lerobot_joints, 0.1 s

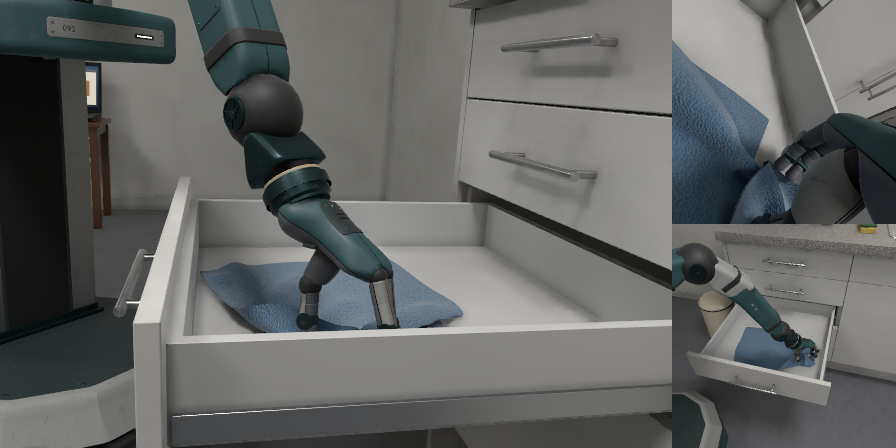R joints 11 74 76 -8 -15, 706 -125 498, 0 -16 -99, 100 1 0, 49, tips 15 14 124, 21 78 126, 4 77 125. Torso joints 456. Camera 972 -556 738, -53 82 -23, 83 55 5
{"j1.pos": 11.5, "j2.pos": 74.2, "j3.pos": 76.3, "j4.pos": -8.3, "j5.pos": -15.3, "grip.pos": 51, "thumb_x.pos": 15.1, "thumb_y.pos": 13.7, "thumb_z.pos": 124.4, "index_x.pos": 21.3, "index_y.pos": 78.1, "index_z.pos": 126.1, "middle_x.pos": 4.0, "middle_y.pos": 76.5, "middle_z.pos": 125.4, "t1.pos": 456.1}

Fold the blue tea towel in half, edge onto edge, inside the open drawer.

{"j1.pos": 11.5, "j2.pos": 74.2, "j3.pos": 76.3, "j4.pos": -8.3, "j5.pos": -15.4, "grip.pos": 55, "thumb_x.pos": 15.2, "thumb_y.pos": 13.1, "thumb_z.pos": 124.7, "index_x.pos": 21.3, "index_y.pos": 80.4, "index_z.pos": 125.3, "middle_x.pos": 3.8, "middle_y.pos": 80.7, "middle_z.pos": 125.4, "t1.pos": 456.1}
